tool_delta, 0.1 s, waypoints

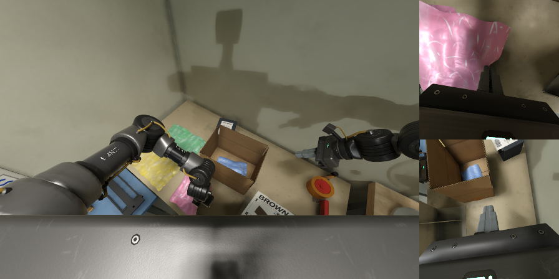R 364 505 267, -50 82 29, 50 0 87, 0. L -39 748 139, 0 100 0, 85 0 -53, 3. Base. Head 0 56. Camera 783, 0 83 56, 100 0 0

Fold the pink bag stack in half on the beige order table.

R500499500500500499501 L504470428501499500498 B500500500 E501500
